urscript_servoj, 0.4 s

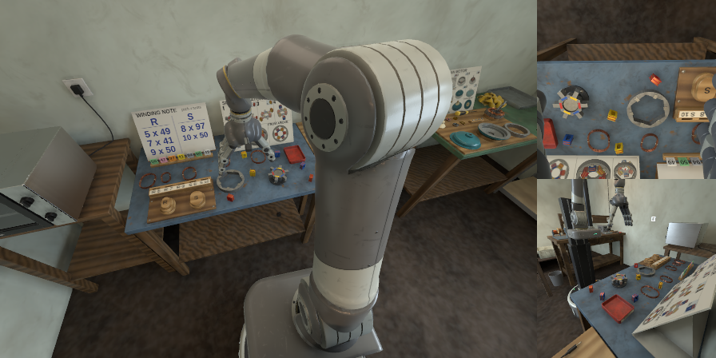R joints -3 11 12 104 -24 77 -96, 533 115 359, 0 0 -100, 0 100 0, 152, tips 0 -92 176, 30 90 178, 0 90 178, -30 90 178. Torso joints 805. Base. Camera 16 141 870, 63 -13 -77, -20 -98 0
servoj([-0.0573, 0.1950, 0.2051, 1.8078, -0.4242, 1.3496, -1.6747])
rq_move(0)
set_thumb([0.000, -0.092, 0.176])
set_index([0.030, 0.090, 0.178])
set_middle([0.000, 0.090, 0.178])
set_ring([-0.030, 0.090, 0.178])
set_torso([0.805])
set_base([0.000, 0.000, 0.0000])

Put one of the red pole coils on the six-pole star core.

servoj([-0.0574, 0.2068, 0.2045, 1.7974, -0.4266, 1.3518, -1.6758])
set_base([0.013, 0.000, 0.0000])
